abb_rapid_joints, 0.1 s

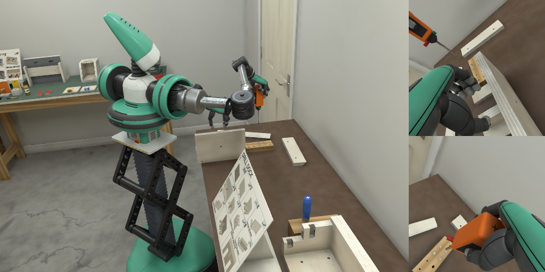R joints 78 78 -64 118 -121 89 -112, 469 -357 309, 1 0 -100, 86 -51 0, 36, tips 15 23 124, 24 73 125, 7 74 125, -10 43 56, -22 41 51. L joints 59 -5 -80 106 30 -88 52, 284 -231 188, 0 1 -100, -70 72 0, 47, tips 15 -16 124, 21 -78 126, 4 -78 125, -13 -78 121, -27 -80 109. Torso joints 356. Base. Camera -924 -1190 971, 66 58 -48, 63 -78 -8
T_ROB_R: MoveAbsJ [78.3,77.9,-64.0,118.5,-121.2,88.6,-112.4], vmax, fine, tool0;
T_ROB_R: g_MoveTo 36.0;
T_ROB_R: Set_thumb [15.2,22.7,124.1];
T_ROB_R: Set_index [23.7,73.0,125.3];
T_ROB_R: Set_middle [7.0,74.4,125.5];
T_ROB_R: Set_ring [-9.8,42.7,55.9];
T_ROB_R: Set_little [-21.8,41.4,51.3];
T_ROB_L: MoveAbsJ [58.7,-5.3,-79.6,105.6,29.9,-87.9,51.5], vmax, fine, tool0;
T_ROB_L: g_MoveTo 47.4;
T_ROB_L: Set_thumb [15.2,-15.7,124.0];
T_ROB_L: Set_index [20.8,-78.2,125.6];
T_ROB_L: Set_middle [4.2,-78.1,125.3];
T_ROB_L: Set_ring [-12.9,-78.3,121.4];
T_ROB_L: Set_little [-27.3,-80.3,109.3];
Set_torso [355.6];
Set_base [0.0,0.0,0.0];

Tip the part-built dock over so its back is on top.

T_ROB_R: MoveAbsJ [75.9,77.5,-61.0,118.5,-121.4,89.4,-112.7], vmax, fine, tool0;
T_ROB_R: g_MoveTo 21.5;
T_ROB_R: Set_thumb [18.8,56.7,112.1];
T_ROB_R: Set_index [21.6,54.1,120.3];
T_ROB_R: Set_middle [5.6,58.0,119.7];
T_ROB_R: Set_ring [-9.9,42.2,56.0];
T_ROB_R: Set_little [-21.4,41.2,52.0];
T_ROB_L: MoveAbsJ [58.8,-5.4,-79.5,105.7,30.0,-88.2,51.6], vmax, fine, tool0;
T_ROB_L: g_MoveTo 47.7;
T_ROB_L: Set_thumb [15.3,-15.8,124.1];
T_ROB_L: Set_index [20.9,-78.7,125.5];
T_ROB_L: Set_ring [-12.9,-78.4,121.4];
T_ROB_L: Set_little [-27.4,-79.7,109.2];
Set_torso [354.2];
Set_base [0.1,0.2,0.0];
